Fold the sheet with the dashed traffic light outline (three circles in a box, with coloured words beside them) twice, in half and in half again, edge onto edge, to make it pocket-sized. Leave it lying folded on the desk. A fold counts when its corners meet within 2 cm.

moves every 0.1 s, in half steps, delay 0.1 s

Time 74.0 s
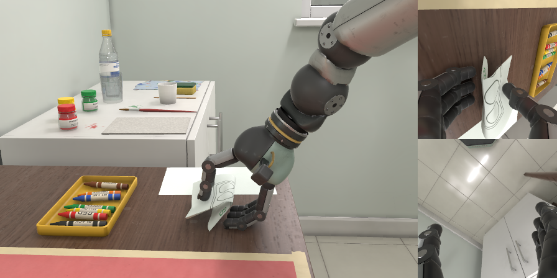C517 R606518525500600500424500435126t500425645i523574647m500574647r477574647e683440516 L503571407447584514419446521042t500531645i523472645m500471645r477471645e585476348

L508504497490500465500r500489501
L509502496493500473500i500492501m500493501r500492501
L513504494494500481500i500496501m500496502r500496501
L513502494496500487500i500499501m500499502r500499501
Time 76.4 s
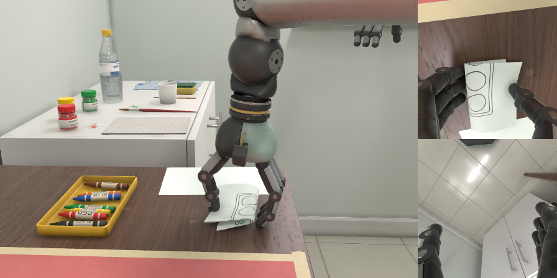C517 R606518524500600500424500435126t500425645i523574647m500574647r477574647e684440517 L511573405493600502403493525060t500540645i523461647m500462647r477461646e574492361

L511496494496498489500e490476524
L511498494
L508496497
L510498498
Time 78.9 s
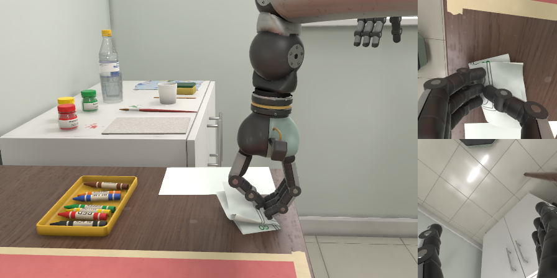C517 R606518524500600500424500435126t500425645i523574647m500574647r477574647e683440516 L520572406494600500400494503000t500502636i523490643m500489643r477489643e576490358

L508498499499500494500t500507505i500498502m500500501r500499502
L506496499501500494500t500507505i500498503m500500501r500498502
L506498499t500514506i500493503m500494502r500494503
Lt500514505i500491502m500492502r500492502
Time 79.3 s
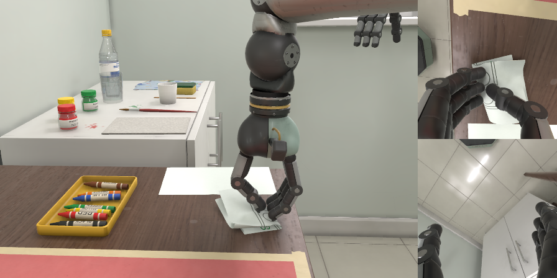C517 R606518525500600500424500435126t500425645i523574647m500574647r477574647e683440516 L521572406498600500400498503002t500508641i523488645m500488645r477488645e576488359

hold
hold
hold
hold
hold
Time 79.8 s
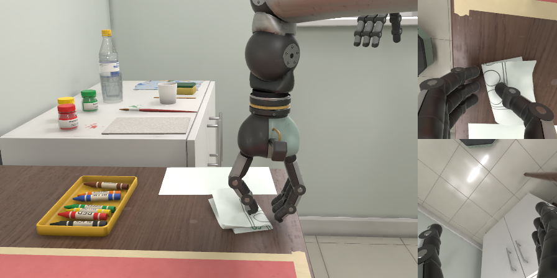C517 R606518525500600500424500435126t500425645i523574647m500574647r477574647e683440516 L521572406498600500400498503022t500521645i523480647m500481646r477480647e576488359

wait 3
L504500499499498506500t500496500i500503500m500503500r500503500
L504502499500498510500t500498499i500501500m500501500r500501500
L502500500t500490497i500505499m500504499r500505499
L498496500t500498500i500502500m500502500r500502500
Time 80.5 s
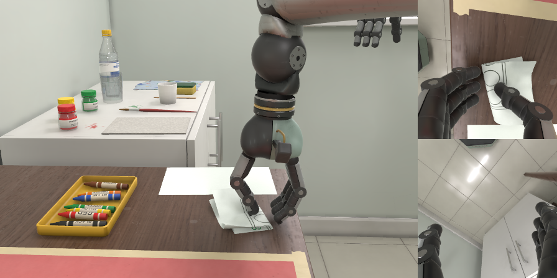C517 R606518524500600500424500435126t500425645i523574647m500574647r477574647e683440516 L521573406494600500400494502017t500517644i523482646m500483646r477482646e577490357

L496496501t500498500m500501500
L498498500t500492497i500505499m500504499r500505499
Lt500501501i500502500m500501501r500501500
Lt500497499i500502499m500502499r500502499
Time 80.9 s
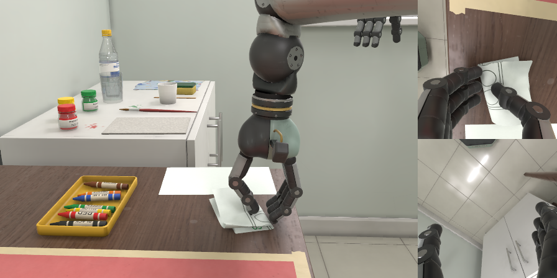C517 R606518525500600500424500435126t500425645i523574647m500574647r477574647e683440516 L520573406494600500400494502008t500512643i523486646m500486646r477486646e576489358

Lt500505502i500499501m500499501r500499501
hold
Lt500506502i500497501m500497501r500497501
L502498500500498500500t500506501i500496500m500496500r500496500
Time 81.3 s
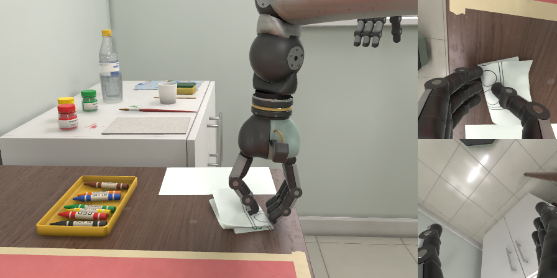C517 R606518525500600500424500435126t500425645i523574647m500574647r477574647e683440516 L520573406494600500400494502013t500516645i523485647m500485647r477485647e576489358

L504496499500494498500
L507496503501486496500
L507496505501478494500
L507496505501474492500
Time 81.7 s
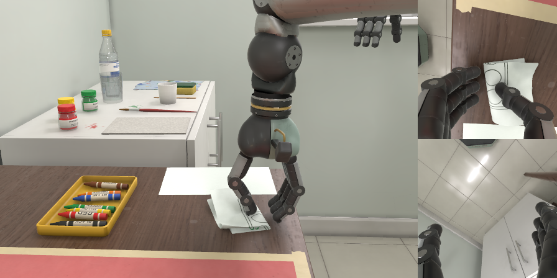C517 R606518524500600500424500435126t500425645i523574647m500574647r477574647e683440516 L521573407497600500400497492021t500520645i523481647m500481646r477481647e575488359

L507498503501474492500
L505500503501480492500
L502500502501486494500
L502500500502492498500
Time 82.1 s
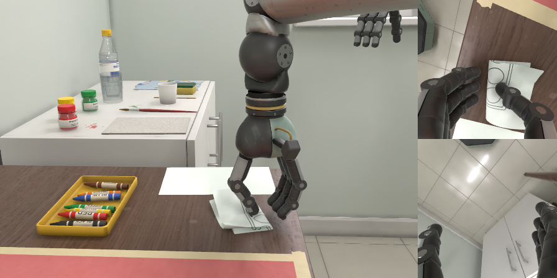C517 R606518525500600500424500435126t500425645i523574647m500574647r477574647e683440516 L521573407503600501403503477021t500521645i523481647m500481646r477481647e574487362

hold
L504496499500500500500
hold
L502498502
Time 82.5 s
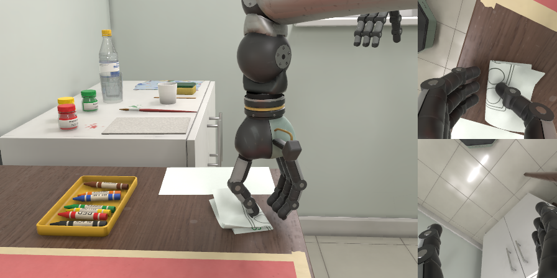C517 R606518524500600500424500435126t500425645i523574647m500574647r477574647e684440516 L521573407504600501403504475021t500521645i523481647m500481646r477481647e574487362

hold
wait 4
L502500500
L502502500
L504502499
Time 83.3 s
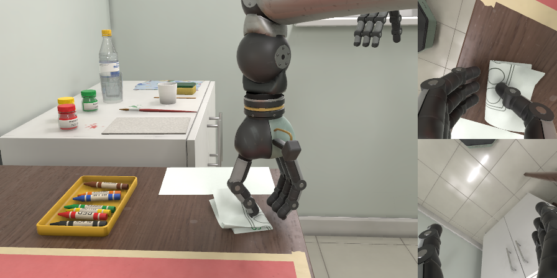C517 R606518525500600500424500435126t500425645i523574647m500574647r477574647e683440516 L521573407504600501403504475021t500521645i523481647m500481646r477481647e574487362

L504500499
L504500499
L502500500
L502500500t500500499
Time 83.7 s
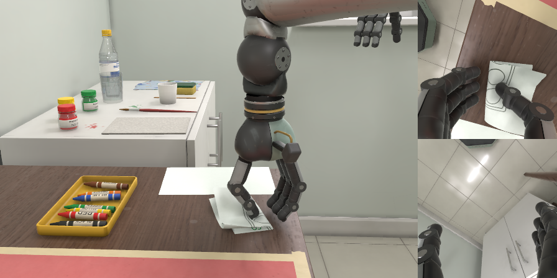C517 R606518525500600500424500435126t500425645i523574647m500574647r477574647e683440516 L521574407504600501403504475021t500521645i523481647m500481646r477481647e574487362

hold
hold
L504498499
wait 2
L502500500t500500501
hold
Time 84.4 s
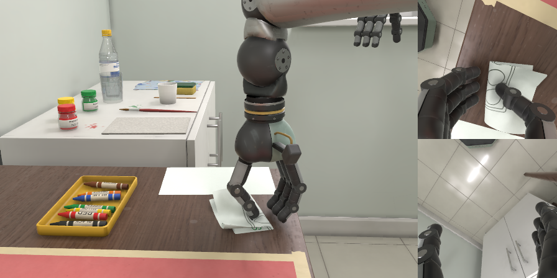C517 R606518525500600500424500435126t500425645i523574647m500574647r477574647e683440516 L521574407504600501403504475021t500520644i523481647m500481646r477481647e574487362

L504500499
L504500499
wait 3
L504502499
L506502501
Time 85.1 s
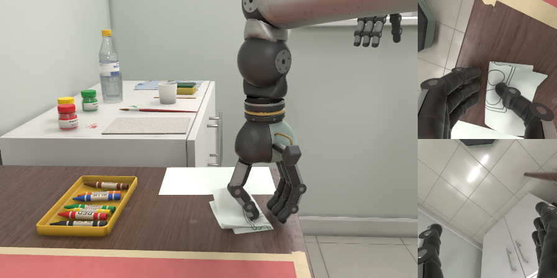C517 R606518525500600500424500435126t500425645i523574647m500574647r477574647e683440516 L521575407503600501403503475021t500520645i523481647m500481646r477481647e574488362

L508500501
L508500501
L508502501
L508500501
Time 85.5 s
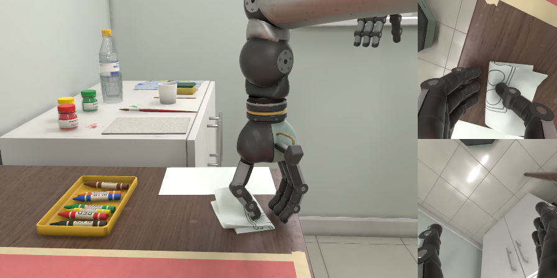C517 R606518525500600500424500435126t500425645i523574647m500574647r477574647e683440516 L522575408503600501403503475021t500520645i523481647m500481646r477481647e574488362

L508500501
hold
L506502499
hold
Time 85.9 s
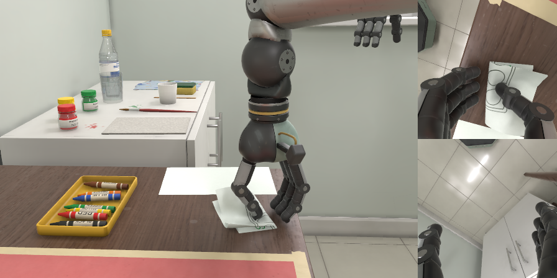C517 R606518525500600500424500435126t500425645i523574647m500574647r477574647e683440516 L523575408503600501403503475021t500520645i523481647m500481646r477481647e574488361

hold
hold
L502496498502500487500t500498500i500502500m500502500r500502500
L502492498504498477500t500495500i500505500m500504500r500505500
L498492498505498481500t500495500m500504500
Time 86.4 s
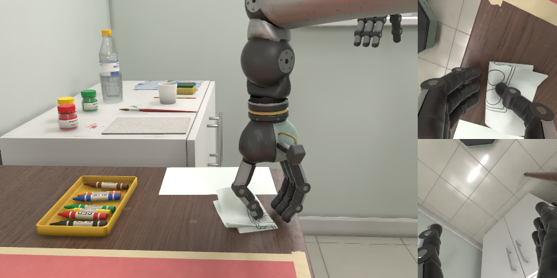C517 R606518524500600500424500435126t500425645i523574647m500574647r477574647e683440516 L523574408509600502404509475020t500520645i523482647m500482646r477482647e572486366

L496494499503500491500t500495500i500505500m500504500r500505500
L498496498t500495500i500505500m500505500r500505500
L498500498t500495500i500505500r500505500
L498500498t500495500i500505500m500505500r500505500
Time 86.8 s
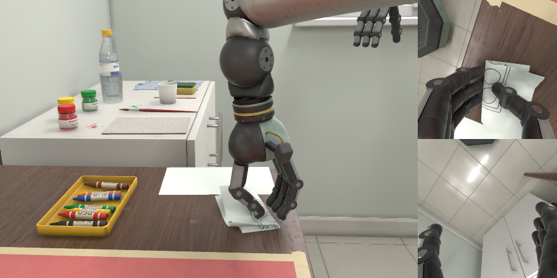C517 R606518525500600500424500435126t500425645i523574647m500574647r477574647e684440516 L522574408515599504404516475009t500514645i523488647m500487646r477488647e571485369

L498500498t500495500i500505500m500505500r500505500
L498500498499500504500t500495500i500505500m500505500r500506500
L498500498499500508500t500495500i500506500m500505500r500506500
L502500498497500515500t500494499i500507499m500505500r500507499
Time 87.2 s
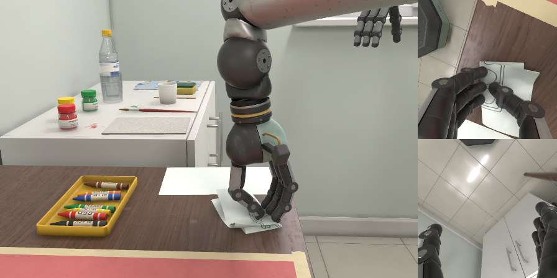C517 R606518525500600500424500435126t500425645i523574647m500574647r477574647e684440516 L521574407513599503404514475001t500510646i523492647m500492647r477492648e572485368

L504500499495500519500t500498499i500508499m500506500r500508499
L504502499496500513500m500506500
L502500500499500504500t500493497i500504498m500503498r500505498
L502500500t500482492i500508496m500508496r500508496
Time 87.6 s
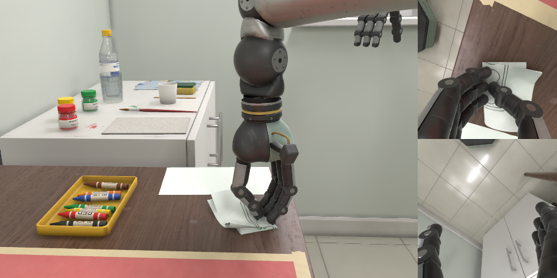C517 R606518524500600500424500435126t500425645i523574647m500574647r477574647e683440516 L521574407504600501403504475000t500510646i523498647m500496648r477497648e573487363

Lt500474486i500512494m500513493r500512493
Lt500473484i500512493m500515492r500512493
hold
Lt500477486i500510494m500517492
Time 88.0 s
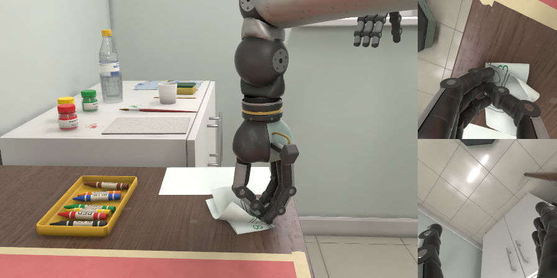C517 R606518525500600500424500435126t500425645i523574647m500574647r477574647e683440516 L521574407504600501403504475000t500504644i523502645m500492648r477503644e573487363

hold
Lt500480487
Lr500505498
Li500506497r500504498
Lt500489492i500499499m500513493r500497500
L504502499t500506499i500486502m500499497r500484503
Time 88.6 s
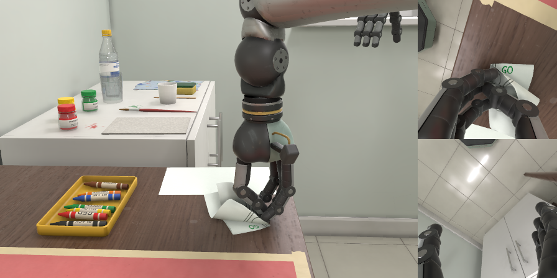C517 R606518525500600500424500435126t500425645i523574647m500574647r477574647e683440516 L521574407504600501403504475000t500501643i523505643m500490648r477506642e573487363

L506500501t500518502i500482503m500491499r500477504
L508498501t500520503i500482503m500491499r500477504
L508496501t500520503i500485502
L508494501t500516502i500491501
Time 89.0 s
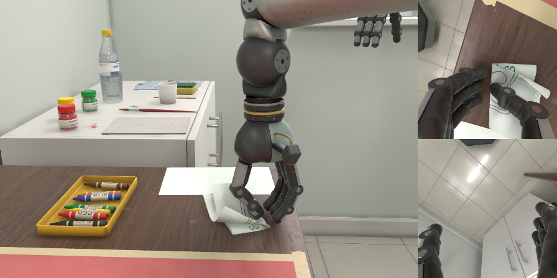C517 R606518525500600500424500435126t500425645i523574647m500574647r477574647e683440516 L522574407504600501403504475017t500517644i523486646m500482646r477483646e574487362

L508494501t500512501
L509494503
L509494503t500504500
L508496501t500501500
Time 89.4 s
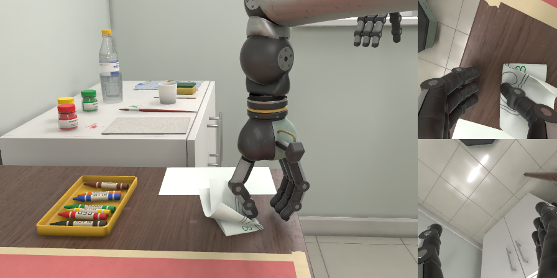C517 R606518525500600500424500435126t500425645i523574647m500574647r477574647e683440516 L523574408504600501403504475029t500528645i523481646m500481646r477480646e574487362

Lt500495500
Lt500493500r500501500
Lt500493500
hold
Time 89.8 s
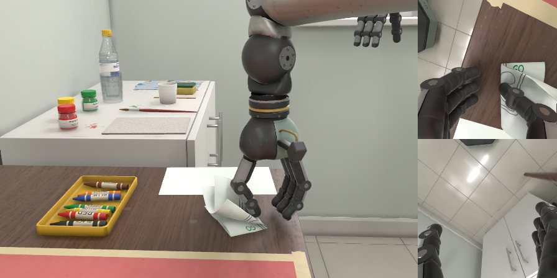C517 R606518525500600500424500435126t500425645i523574647m500574647r477574647e683440516 L523574408504600501403504475024t500523645i523481646m500481646r477481646e574488361

hold
hold
R504498499 L504496499e499490504
R504488499e493494497 L504488499e499482504
R504474499e493478495 L502470502e499472504
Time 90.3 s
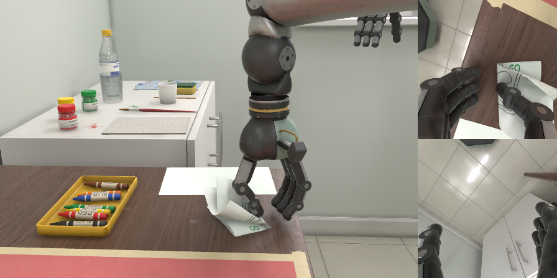C517 R606517525500600500424500435126t500425645i523574647m500574647r477574647e683439517 L523573408504600501403504475022t500521645i523481646m500481646r477481646e574486361

R504458499e495464493 L502456500e497460505
R504448499e494460491 L504448499e499456504
R504450499e492462491 L504448499e499456504
R504458499e493464493 L502456500e497458505
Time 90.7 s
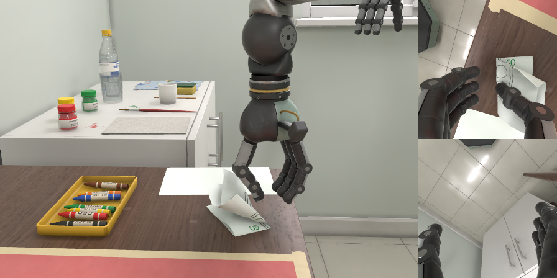C517 R606508524500600500424500435126t500425645i523574647m500574647r477574647e684430516 L524564408504600501403504475022t500521645i523481646m500481646r477481646e574477361

R502462500e493466497 L502462500e497460507
R502468500e494468501 L502468500e497460505
R504482499e494478503 L504480499e497470505
hold
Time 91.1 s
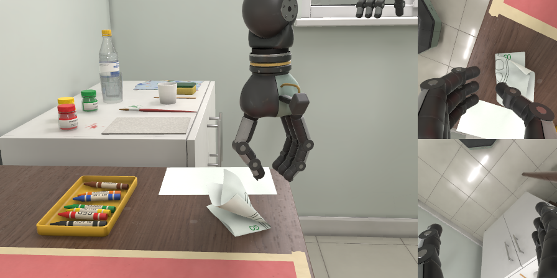C517 R606500524500600500424500435126t500425645i523574647m500574647r477574647e683422516 L523556408504600501403504475022t500521645i523481646m500481646r477481646e574469361

hold
hold
hold
L495496495500498502500t500501500i500499500m500499500r500499500
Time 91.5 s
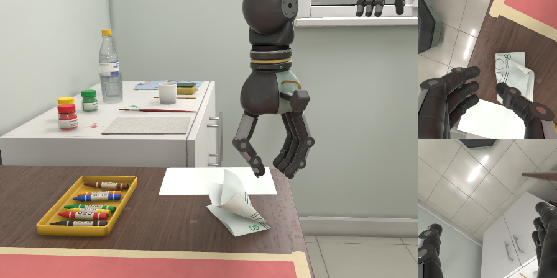C517 R606500524500600500424500435126t500425645i523574647m500574647r477574647e684422516 L523556408504600501403504475022t500521645i523481646m500481646r477481646e574469361

L486496492498494502500t500504500i500496500m500496500r500495500
L484496491498494502500t500508500i500492500m500492500r500492500
L484498493499494504500t500510500i500490500m500490500r500490500
L484498491501494504500t500512500i500488500m500489500r500489500
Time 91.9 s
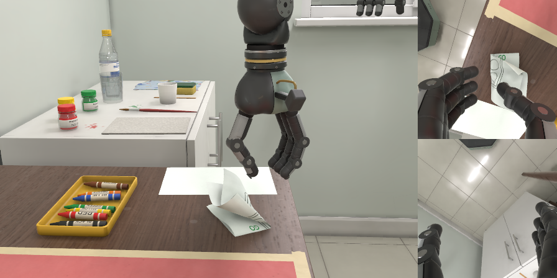C517 R606500524500600500424500435126t500425645i523574647m500574647r477574647e684422516 L520556406503600500404502471031t500525645i523476647m500476646r477476646e574469362

L484496491501494504500t500512500i500488500m500488500r500488500
L484498491499494504500t500511500i500489500m500489500r500489500
L484498493498494502500i500493500
L484498493498494502500m500496500
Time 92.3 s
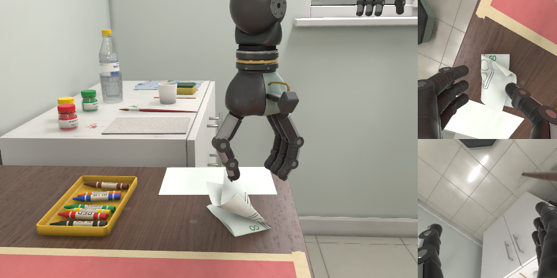C517 R606500524500600500424500435126t500425645i523574647m500574647r477574647e684422516 L516556404500600500406500467057t500538645i523463647m500463647r477463646e573469364

L484500491498494502500
L484502491500494502500
L486504492500496502500
L491512494
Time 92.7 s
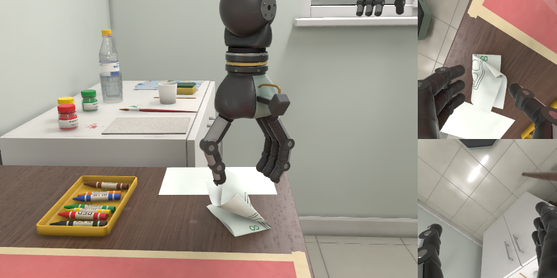C517 R606500524500600500424500435126t500425645i523574647m500574647r477574647e684422516 L512557402499600500407499462062t500540645i523461647m500461646r477461646e572468366

L497522496
L500528500
L500528500
L500526498
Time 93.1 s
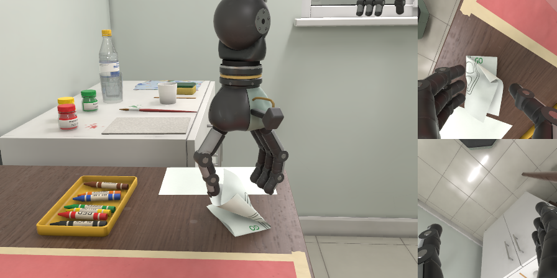C517 R606500524500600500424500435126t500425645i523574647m500574647r477574647e684422516 L510563402499600499407499462062t500540645i523461647m500461646r477461646e572470367

L502524498
L502522500
L502520500
L500518500e495514505
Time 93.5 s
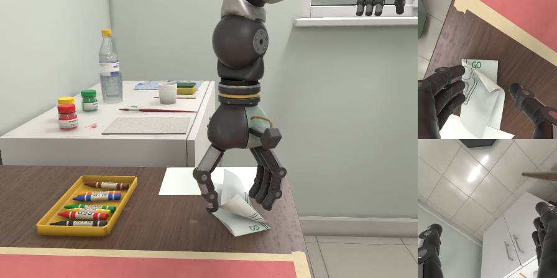C517 R606500524500600500424500435126t500425645i523574647m500574647r477574647e684422516 L510568401499600499407498462062t500540645i523461647m500461646r477461646e571471368

L500516498e495516507
L499514496
L498510498
hold
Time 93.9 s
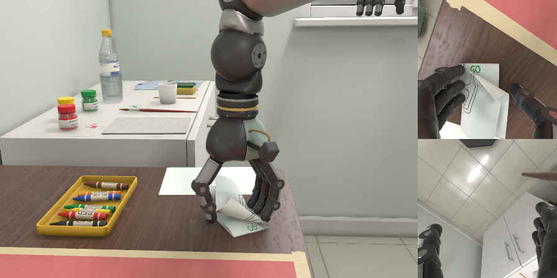C517 R606500524500600500424500435126t500425645i523574647m500574647r477574647e684422516 L509572401498600499407498462062t500540645i523461647m500461646r477461646e571473369

hold
hold
L504498497
hold
L502502500
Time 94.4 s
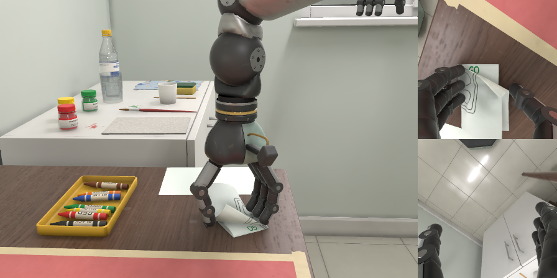C517 R606500524500600500424500435126t500425645i523574647m500574647r477574647e684422516 L509573401498600499407498462062t500541645i523461647m500461646r477461646e570474369

L502504500
L504506499
L504506499
hold
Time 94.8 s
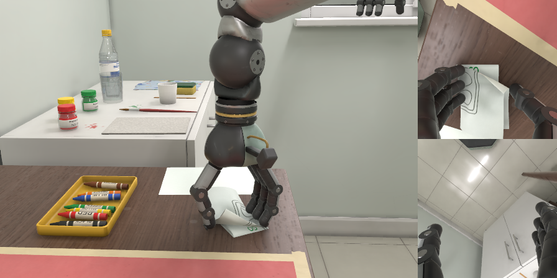C517 R606500524500600500424500435126t500425645i523574647m500574647r477574647e684422516 L509574401498600499407498462062t500541645i523461647m500461646r477461646e570474370

hold
L502502500
hold
Lr500499501
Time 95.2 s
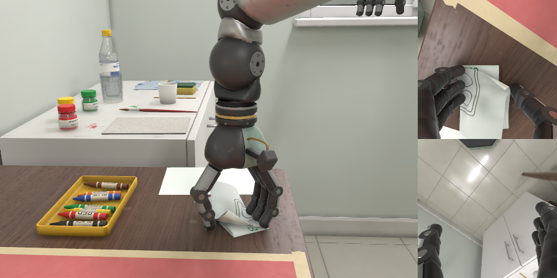C517 R606500524500600500424500435126t500425645i523574647m500574647r477574647e684422516 L509574401499600499407499462062t500541645i523461646m500461646r477461646e570474370

Li500499500
Lm500499501
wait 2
L504492501498498502500
L505484503498496502500
L503478504
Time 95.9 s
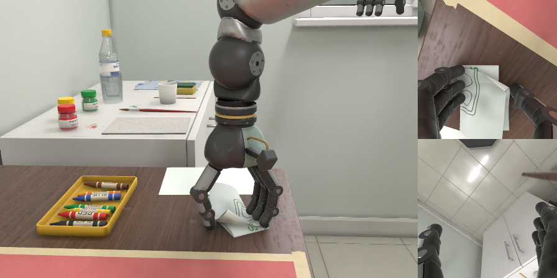C517 R606500524500600500424500435126t500425645i523574647m500574647r477574647e683422516 L509573401498600499408498461062t500541645i523460646m500460647r477460647e570474369

L500474502
L492474501m500500499r500501499
L486480501
L485494497
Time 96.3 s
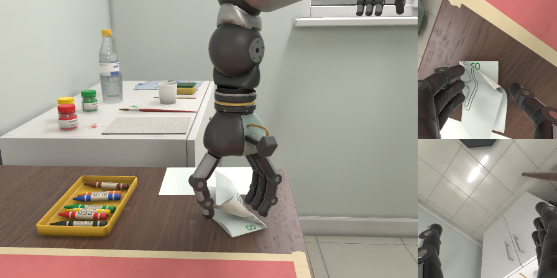C517 R606500524500600500424500435126t500425645i523574647m500574647r477574647e684422516 L507569402498600499408498461062t500541645i523460646m500460647r477461647e570472371

L485506495
L491512496
L499516496
L502518498
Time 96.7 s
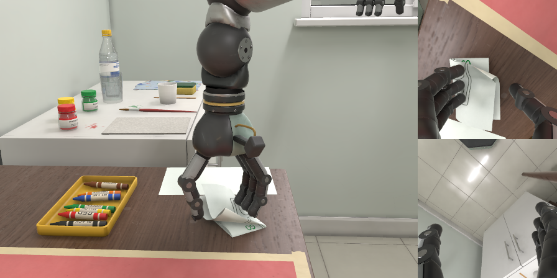C517 R606500524500600500424500435126t500425645i523574647m500574647r477574647e684422516 L504571401498600499408498461062t500541645i523460646m500460646r477461646e569473373

L504514499
L504508499
hold
Lr500499501
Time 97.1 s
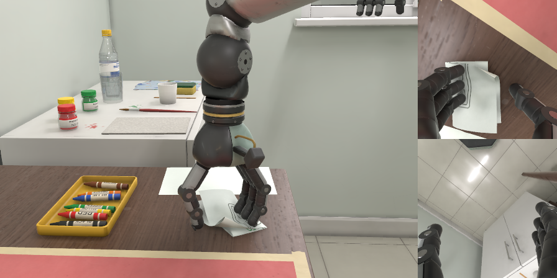C517 R606500524500600500424500435126t500425645i523574647m500574647r477574647e684422516 L504574400498600499408498461063t500541645i523460646m500460646r477461646e569474374

Lr500499501
Lr500499501
Li500501500
L502496500500498500500
L504488499500494500500r500499500
L508480499500490502500
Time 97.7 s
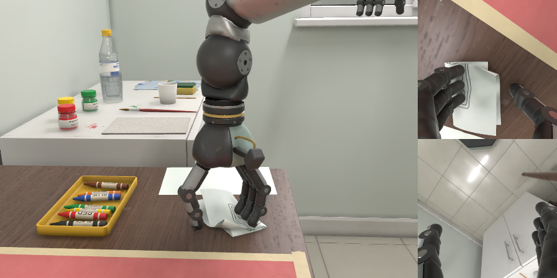C517 R606500524500600500424500435126t500425645i523574647m500574647r477574647e684422516 L504573400498600499409498460063t500541645i523461646m500460646r477460647e569474374

L508474499500490502500
L504472499500494500500i500499500r500501500
L498470498
L491474497500498500500
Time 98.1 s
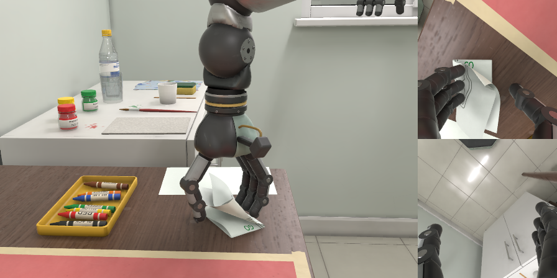C517 R606500524500600500424500435126t500425645i523574647m500574647r477574647e684422516 L504568400498600499411498455063t500541645i523461646m500460646r477460647e569473372

L485480495
L482488491
L484500491
L486508490
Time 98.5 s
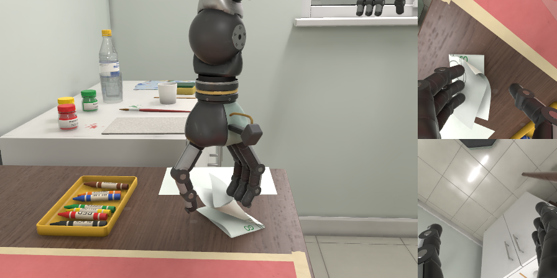C517 R606500524500600500424500435126t500425645i523574647m500574647r477574647e684422516 L500565399498600499411498454063t500541645i523460646m500460646r477461647e568472376

L493514493
L497516496
L502518498
L504518499
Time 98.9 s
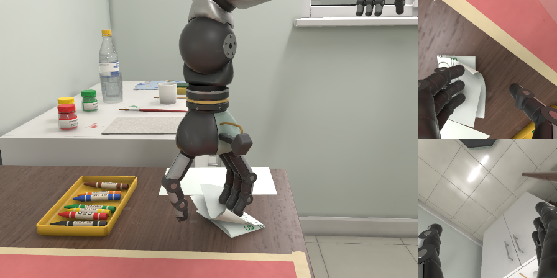C517 R606500524500600500424500435126t500425645i523574647m500574647r477574647e684422516 L498569397498600499411498454063t500541645i523460646m500460646r477461647e567474378

L504518499
L504516499
L504510499
hold
